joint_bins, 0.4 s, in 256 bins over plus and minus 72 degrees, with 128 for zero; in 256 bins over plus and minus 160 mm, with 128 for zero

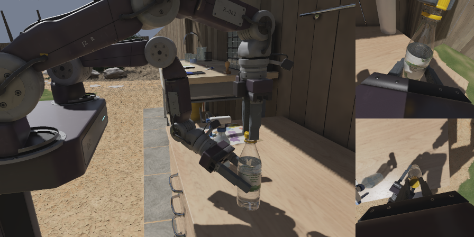R joints -16 57 51 0 72 -165, 550 -49 222, 0 0 -100, 1 -100 0, 30. L joints -11 77 98 142 62 3, 555 -55 78, 61 -68 -41, -74 -67 0, 59. Torso joints 555. Camera 290 -627 452, 11 95 -29, 99 -13 -5

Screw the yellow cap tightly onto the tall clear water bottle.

128 129 129 128 126 156 0 128 128 128 128 128 128 113 128
